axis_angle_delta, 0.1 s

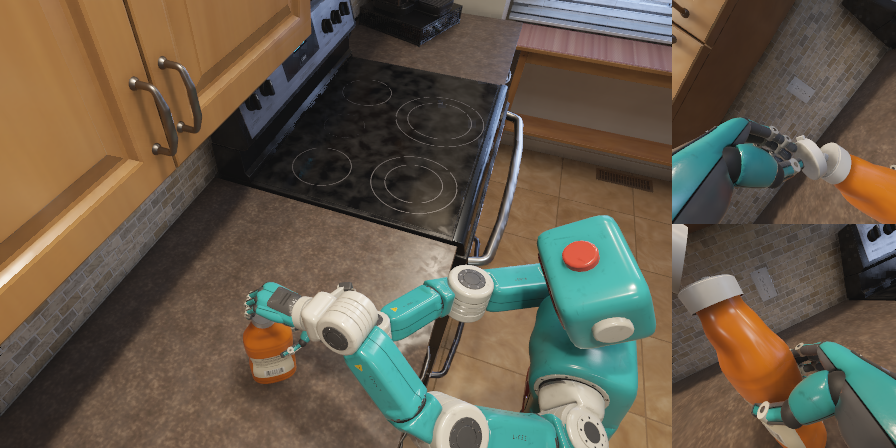R 527 172 101, 62 75 -24, 77 -64 0, 44, tips 10 4 82, 14 59 83, 3 58 82, -8 56 80, -18 55 73. L 526 196 234, 51 -5 -86, -85 9 -51, 5, tips 10 -23 82, 14 -38 83, 3 -38 83, -8 -39 80, -18 -40 72. Camera 288 512 814, 25 -64 -72, -93 -37 0

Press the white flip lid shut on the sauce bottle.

right position: 0.0 0.0 0.0; rotation: 0.74 -0.20 0.64 0.1; gripper: 2.9; thumb: 0.1 1.8 -0.2; index: 0.0 -1.0 0.0; middle: 0.0 -0.5 -0.1; ring: 0.0 -0.2 0.0; little: 0.0 0.0 0.0
left position: 0.9 -1.2 -0.6; gripper: 0.5; thumb: 0.0 0.0 0.0; index: 0.0 0.0 0.0; little: 0.0 0.0 0.0
